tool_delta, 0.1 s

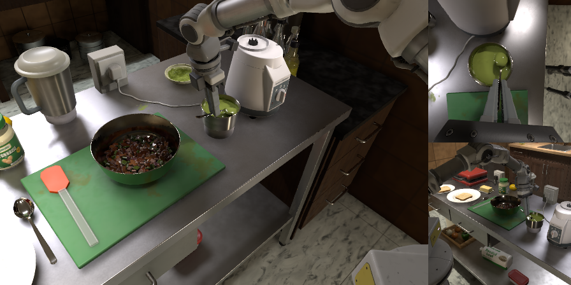R 26 515 662, 17 98 13, 59 0 -80, 6. Camera 621, 3 69 72, 100 -5 0

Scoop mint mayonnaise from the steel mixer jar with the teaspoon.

R496499491500529500495
